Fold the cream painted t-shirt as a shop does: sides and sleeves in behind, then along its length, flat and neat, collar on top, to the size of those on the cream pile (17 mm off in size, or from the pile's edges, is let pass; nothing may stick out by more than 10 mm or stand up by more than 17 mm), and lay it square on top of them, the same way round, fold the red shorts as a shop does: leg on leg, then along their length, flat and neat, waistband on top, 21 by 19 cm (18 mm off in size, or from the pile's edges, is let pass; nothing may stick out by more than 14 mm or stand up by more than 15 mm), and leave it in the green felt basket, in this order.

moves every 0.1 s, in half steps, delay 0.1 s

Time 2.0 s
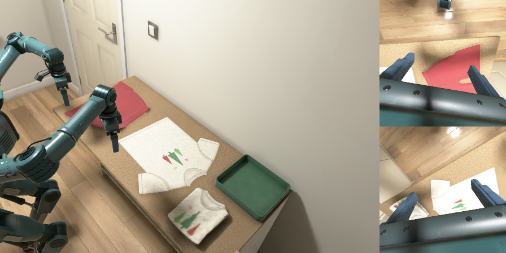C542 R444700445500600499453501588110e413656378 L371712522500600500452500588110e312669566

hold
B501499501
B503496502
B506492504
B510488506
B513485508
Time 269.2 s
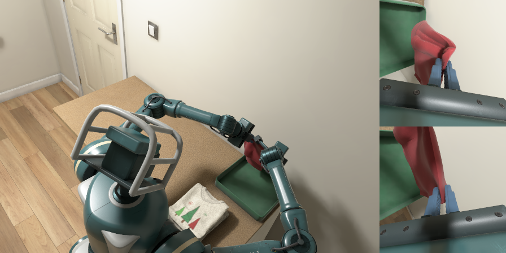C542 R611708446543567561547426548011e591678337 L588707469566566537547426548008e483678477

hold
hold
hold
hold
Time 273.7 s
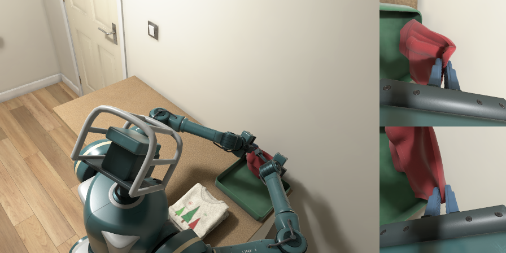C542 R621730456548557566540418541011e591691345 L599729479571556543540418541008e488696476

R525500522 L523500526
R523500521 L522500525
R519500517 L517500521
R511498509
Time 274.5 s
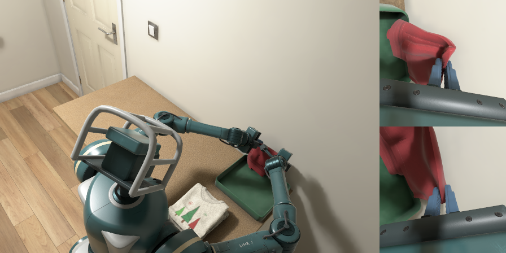C542 R628731463548557566540418541011e589692352 L605729486571556543540418541008e492696472

hold
hold
hold
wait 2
R498508495 L495508498
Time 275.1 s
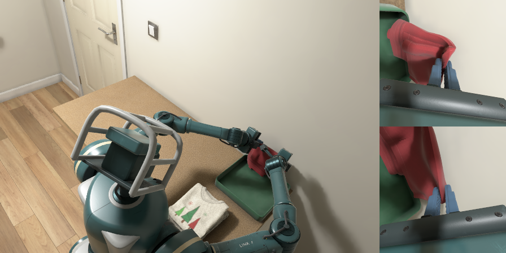C542 R628731463548557566540418541011e589692352 L605729486571556543540418541008e492696472

R493516490 L491516491
R487518485 L486518487e492502507
R484516482 L482514485
R479514478 L478510481
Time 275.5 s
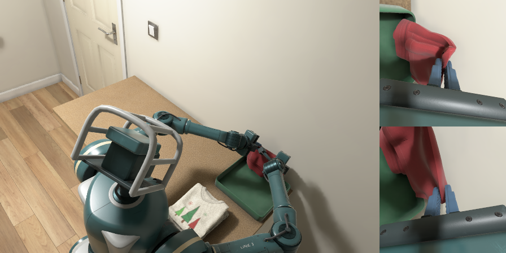C542 R626734461548557567540418541011e590693350 L603732484571556543540418541008e491697473

R476512476 L475512478
R477512474 L473514477
R477516474 L474518475
R478522475 L476522476
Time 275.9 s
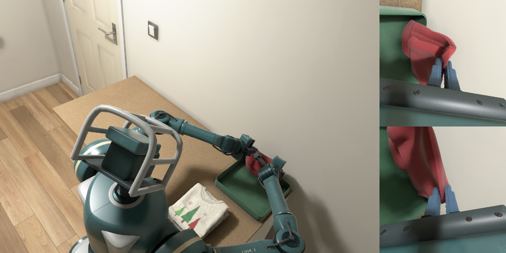C542 R620737455548557567540418541011e591694344 L597735478571556543540418541008e487699476

R479526478 L477522479e486528507
R479526478 L478524481e487532505
R481524478 L480524482e490528502
R483524479 L481522483e490526502
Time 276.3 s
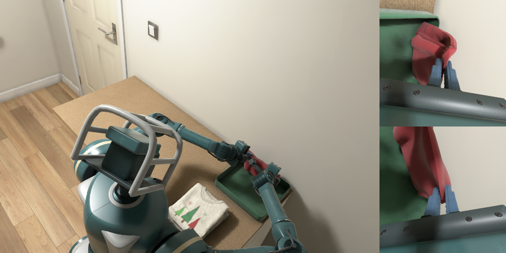C542 R616741451548557567540418541011e592697340 L593740474571556543540418541008e485704477

R484524482499500502500 L482522485499500502500e491530500
R488522483 L484520486497500501500e491526500
R491516487497502501500 L488516488e494518499
R495510491
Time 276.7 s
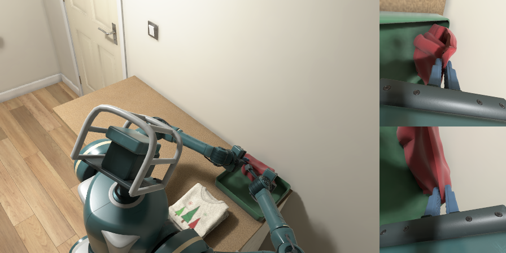C542 R612746447547558567541419542011e592699337 L590745470571557542541419542008e483709477

L497502501
R501502498500500500500 L499500502499500502500
hold
R503500499
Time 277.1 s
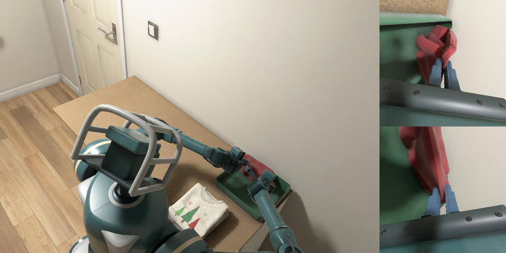C542 R611747447547558566541419542011e592699337 L589745470570558542541419542008e482711477

hold
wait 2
R493496490496500505500 L491496491497500503500
R483492479491500509500 L480492482492500507500
R475492473489500510500e502474490 L473490477491500511500
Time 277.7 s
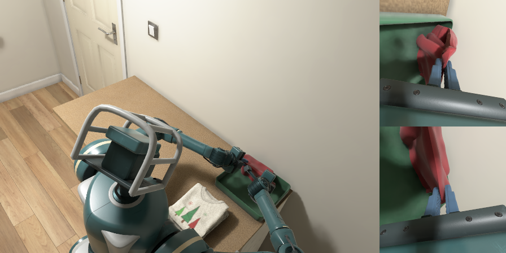C542 R611747446546560566542420543011e592699336 L588745469570559541542420543008e482710478

R474496471486502511500 L474494475488500512500
R474500471485502513500 L472500474487498514500
R475504473485500513500 L474504475487500514500
R479506478488500512500 L479506479488500512500
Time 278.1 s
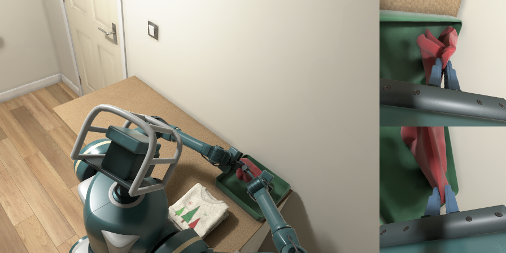C542 R605746440541569560549428550011e593694334 L583744463564568536548428550008e481709478

R482508481489500510500 L481506483491500511500
R491506487 L490504489494500508500
L495500496
hold
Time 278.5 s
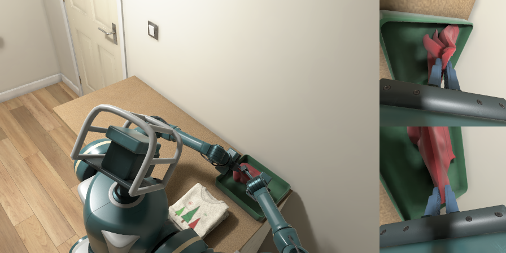C542 R601747436536576555553435555011e593693333 L579746459559575531553435555008e481709479

hold
hold
hold
R511502509 L510502511501500498500e502494501
R519506517501502498500 L518506519503500497500
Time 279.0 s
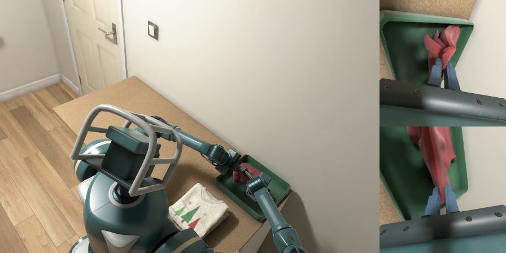C542 R602747436536576555553435555011e593693332 L579746459559575530553436555008e481709479

R519510517503502497500 L516510518503500497500
R513512510503500497500 L510512511
R503516499 L502516501
R495520491497500501500 L492520494497500503500
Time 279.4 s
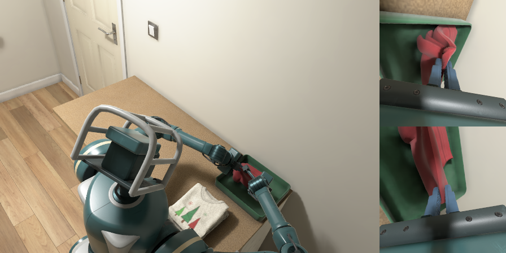C542 R605749439537574556552434553011e593694335 L582748462560573532552434553008e482709478

R485518484493500506500 L484516486495500506500
R480512480492500507500 L480510482492500507500
R479508478490500507500e502488496 L479508479492500507500
R481508478490500508500 L480508480491500509500
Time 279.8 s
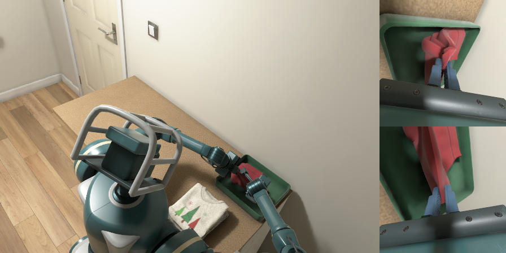C542 R601753436534578553555438556011e593695334 L579751459557577528555438556008e481711478

R484508482490500508500 L483508484491500511500
R487510485491502509500 L485510484491500511500
R489510486491502511500 L488512488489500510500
R488512488489500510500 L490512489489500510500
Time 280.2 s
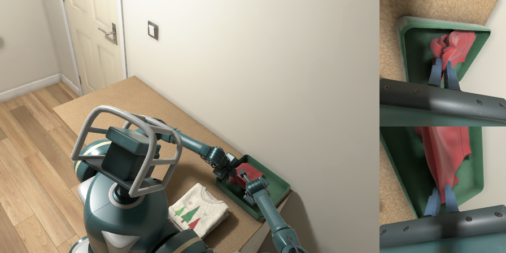C542 R598755432529583547559446560011e593694333 L575753455552582523559446560008e481711478

R492510490490500508500 L489512491491500509500e503498497
R492510490490500508500 L491510491491500509500e503494499
R493512492491500509500 L493510492490500508500
R494512493491500509500 L494512495490500508500
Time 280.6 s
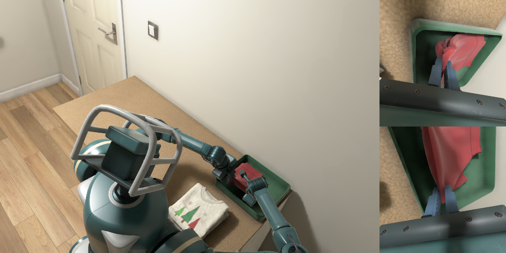C542 R595757430522589540563456564011e593693334 L573756453545588517562455564008e482711478

R494510493490500508500 L494512495491500509500
R494510495490500508500 L495510496491500509500
R495510496492500507500 L495508496491500509500
R495508496492500507500 L495508496492500507500
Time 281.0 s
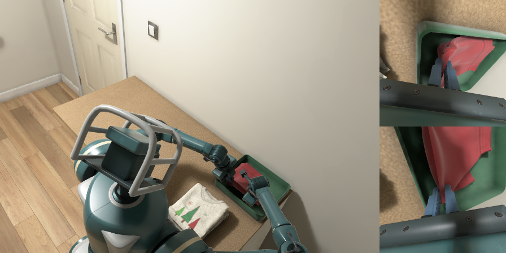C542 R594759429517592535565463567011e593694336 L572758452540591511565463567007e482712477

R497508497492500507500 L497508497492500507500
R497508497493500506500 L497508497492500507500
R497508497495500506500 L499508497495500506500
R499506497496500505500 L498506499496500505500
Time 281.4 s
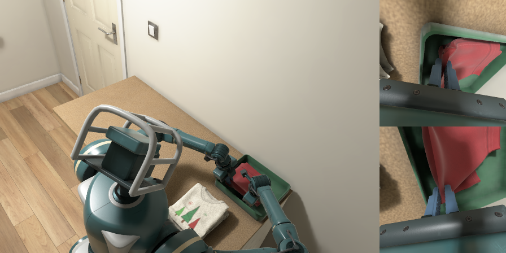C542 R594761428512595530567470568011e592694338 L571760452535593506566470568007e483713477

R500504500497500503500
hold
hold
hold
R499508497497500503500 L498508499496500505500
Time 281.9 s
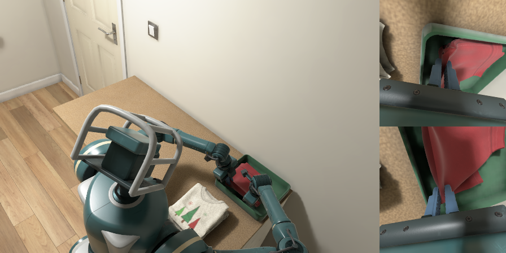C542 R594762428510595528567473569011e592695339 L571761451534594505567472569007e483713476

R499516497492500507500 L498518499491500509500
R499520497489500510500 L498522499489500510500
R499518497491500509500 L498520499491500509500
R498512499496500505500 L498512499495500506500
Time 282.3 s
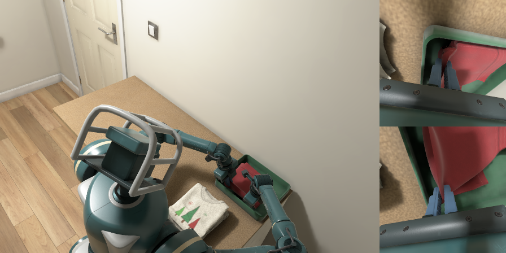C542 R593765428506597523568479570008e592696341 L571764451529596500568479570007e484714475

R500504500497500501500
hold
L500500500
hold
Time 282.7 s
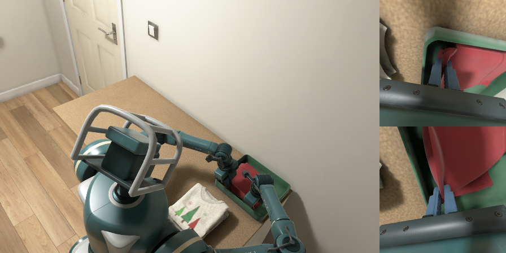C542 R593766427504598521569483570008e592697342 L571765451527596498569483571007e485715474

hold
R503500499
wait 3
R502500501500500500511 L501500503500500500510
R504500502 L503500503500500500508
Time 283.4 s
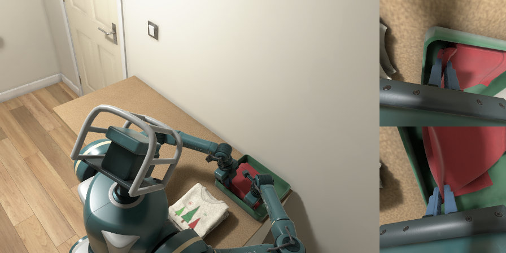C542 R593766427504598521569483570008e592697342 L571765451527596498569482571007e485715474

hold
hold
L500500500
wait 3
R500486500 L500486500
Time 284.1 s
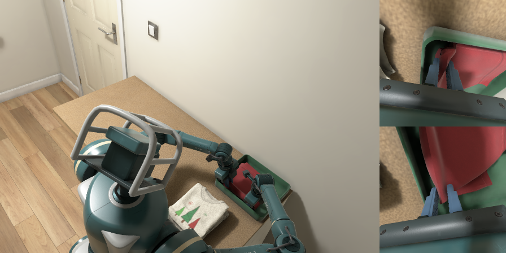C542 R594766428504598521569483570019e592697342 L571765451527596498569482571016e485715474

R500470500 L500470500
R498458499 L500458500
R498454499 L498454499
R498450499501500498500 L498448499501500498500
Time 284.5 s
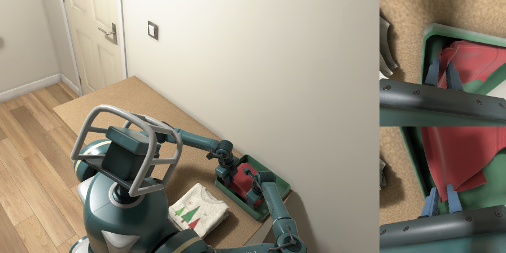C542 R594761428504598521569482570019e592694342 L571760451527596498569482571016e485712475

R499446497503500497500 L496446498503500497500
R500444496506500496500 L495446498507500494500
R499446493505500494500e501472478 L494446499507500494500
R497450492505500494500e500470480 L492448499504500495500
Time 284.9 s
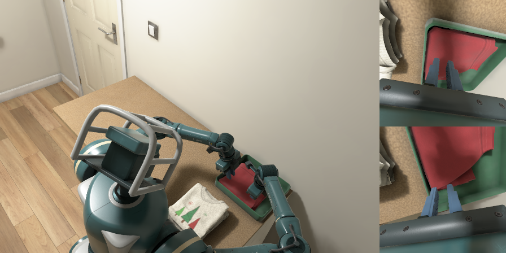C542 R594749427506597523568479570019e592689339 L570748451529596500568479570015e485707477

R498454490504500495500 L490452498504500495500
R498458490504500495500 L490458498504500495500
R497466492503500497500 L493466497503500497500
R500480496 L496480498
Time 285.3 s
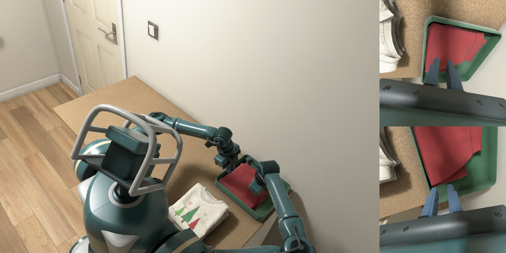C542 R593739425510596527567474569019e592684335 L569738451533594504567474569015e484702478

hold
R500500500
R500500500501500498500
hold
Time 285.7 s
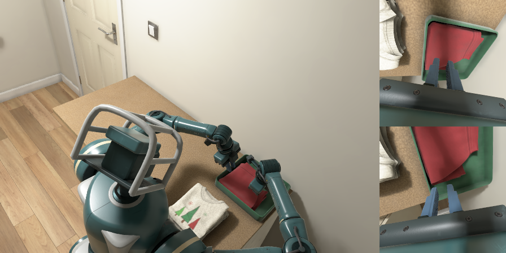C542 R593736424510596528567473569019e592683334 L568735451533594505567473569015e484701478

R500500500500500500500
R499498497499500502540 L500504500500500500484
R496488485499500502540 L497514501499500502500
R492474470499500502540 L497526501499500508500
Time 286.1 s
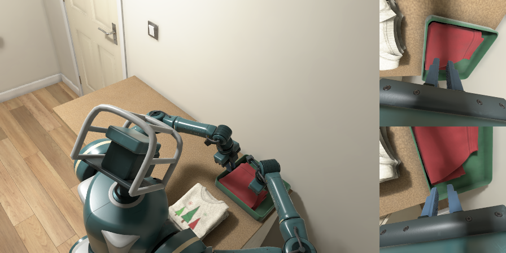C542 R593736424510596528567473569020e592683334 L568735451533594505567473569015e484701478

R486464458497500501500 L497538501497500512500
R485458451497500503500 L497542501495500511500
R484454449497500503500 L496546505494498513500
R483454446497500503500 L496548505496498514500
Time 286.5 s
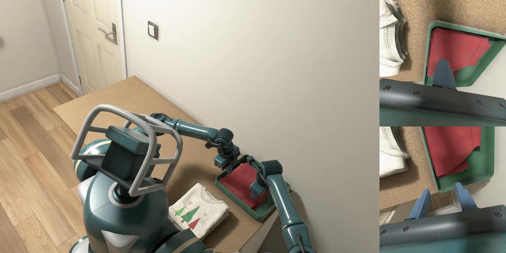C542 R590728416509596527568474569056e592680326 L567743451527596502569479570000e485704477

R484456449497500503500 L497546503496500514500
R486458450496500505500 L497544501496500514500
R487462457 L498538504497498512500
R488468464 L498532504499498508500
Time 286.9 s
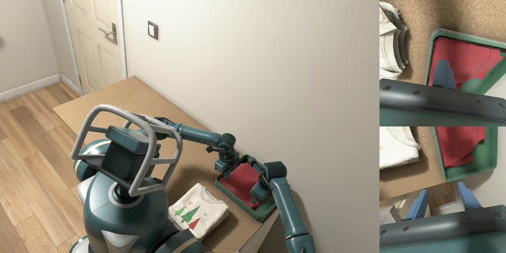C542 R587719404507597524568478570060e591677317 L567753451516599499570489571000e487707475

R492484479497500501500 L497518501498500504500
L500506500
R500500500
L500500500
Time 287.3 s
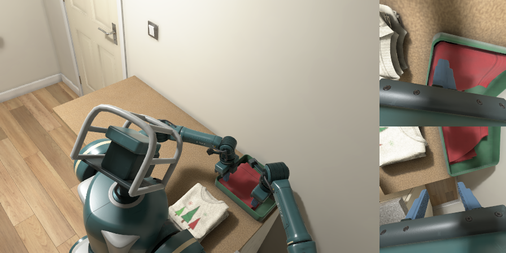C542 R585714399506597523568479570060e590676313 L566757452513599498570493571000e488709474

hold
L496506505
L492514507
L492522507
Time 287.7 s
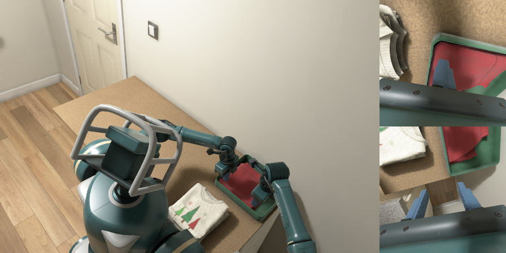C542 R585714399506597523569479570060e590676313 L566758452513599498570493571000e487709474

L495524506
L497526503
L497526501
L499524502
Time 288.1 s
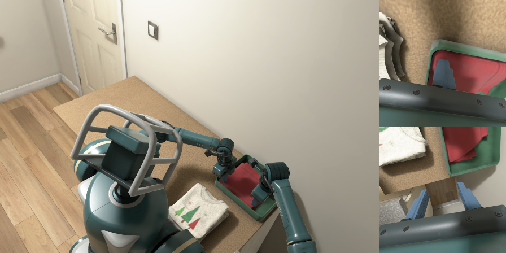C542 R585714399506597523569479570060e590676313 L565763453513599498570493571000e486712475

L499520502
L500512500
hold
hold
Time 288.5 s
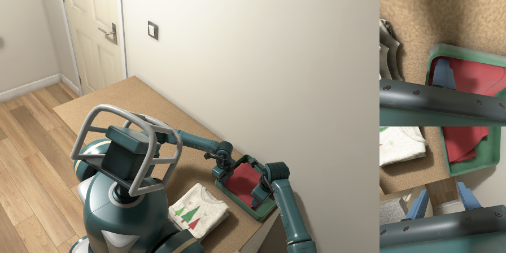C542 R585714399506597523568479570060e590676313 L564767454513599498570493571000e485714474

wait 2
L500488500
L501474498
L503466499
L504464495
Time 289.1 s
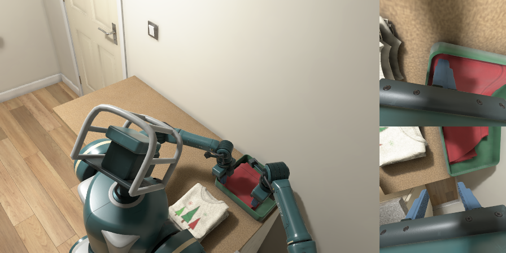C542 R585714399506597523568479570060e590676313 L565763453513599498570493571000e486712475

L508464493
L509470489
L508484493
L503496499
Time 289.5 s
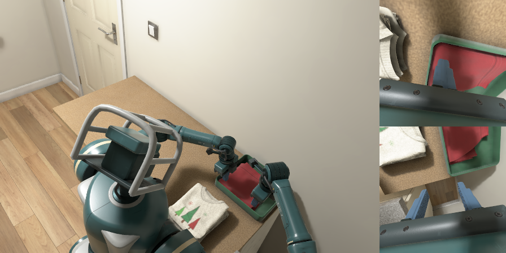C542 R585714399506597523569479570060e590676313 L566757452513599498570493571000e488709474

hold
hold
L496476498503500499540
L494450499504500495540
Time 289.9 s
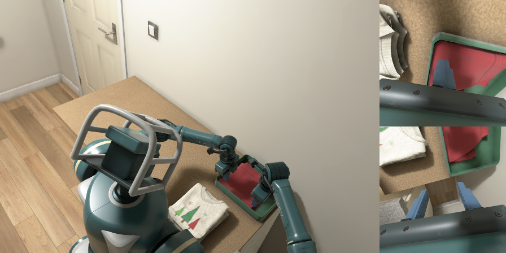C542 R585714399506597523568479570060e590676313 L566756452513599498570493571000e488709474

L487434499505500494540
L481428498505500494540
L474424495506500492538
L466426493506500492500
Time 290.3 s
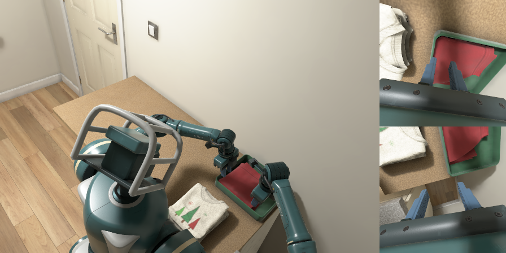C542 R585714399506597523568479570060e590676313 L564743452517599501569487571031e486703477

L457430494506500492500
L453436492506500492500
L453446492503502493500e469472521
Re498494499 L458456492502502495500
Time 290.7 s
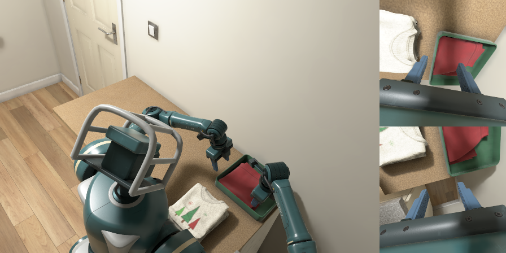C542 R585714399506597523568479570060e590676313 L555728450524597506568479570060e480697481

L476476496502500496500
L492492499
hold
hold
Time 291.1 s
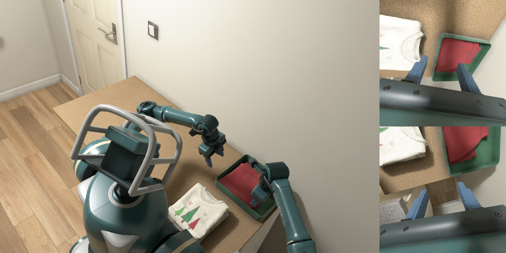C542 R585714399506597523568479570060e590676313 L549722449527596508568475569060e475693484

hold
hold
L516506509501500498460
L531512519503500499460
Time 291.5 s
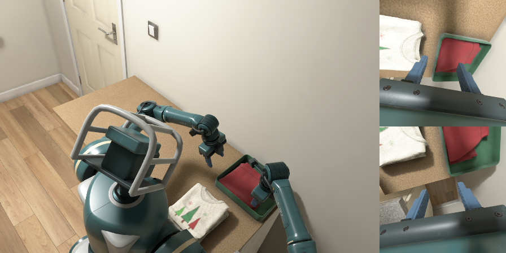C542 R585714399506597523569479570060e590676313 L549722449527596508568475569058e475693484

L538516524503500497460
L539518524503500497460
L542520528504500495464
L546524530504500495500
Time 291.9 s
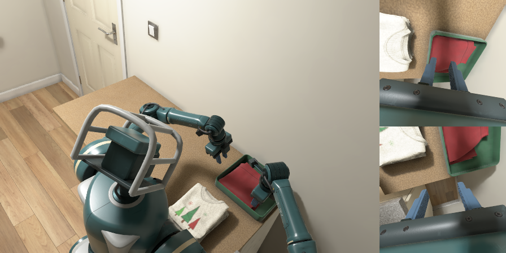C542 R585714399506597523569479570060e590676313 L558725454529595510567473569022e478694482

L547526532504500495500
L547528532504500495500
L549532533505500494500
L549534533505500494500
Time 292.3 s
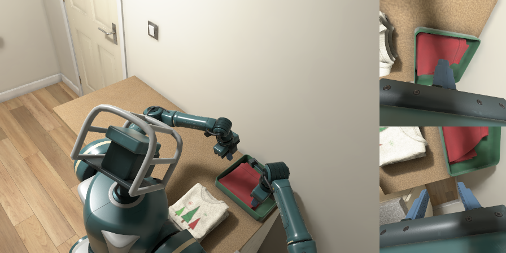C542 R585714399506597523569479570060e590676313 L568732461532594513566469568000e482696480

L548534535505500494500
L548536535505500494500
L547540532505500494500
L547540532504500495500
